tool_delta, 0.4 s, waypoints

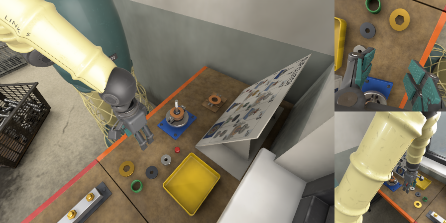R -131 465 260, 0 100 0, -73 0 68, 68. Base. Camera 588, -6 79 61, 100 7 0

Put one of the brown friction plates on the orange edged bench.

R356494446500499500500
